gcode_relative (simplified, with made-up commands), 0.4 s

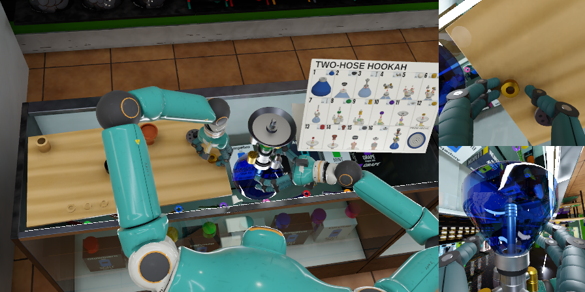R 408 32 88, 9 91 -41, -100 8 -2, 87, tips 0 -52 146, 12 59 147, -12 46 147. L 439 194 24, 1 0 -100, 14 99 0, 41, tips 0 30 145, 12 -28 146, -12 -28 146. Base. Camera -257 95 1190, 54 6 -84, 22 -97 7

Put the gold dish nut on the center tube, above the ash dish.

T1 G91 G1 X0.0 Y0.0 Z0.0 A0.0 B0.0 C0.0 S72.5
T2 G91 G1 X0.2 Y0.6 Z1.6 A-1.2 B0.1 C-0.1 S25.8
T2 M100 (thumb) 0.0 -6.6 -1.0
T2 M100 (index) 0.0 5.6 -0.2
T2 M100 (middle) 0.0 4.9 -0.3
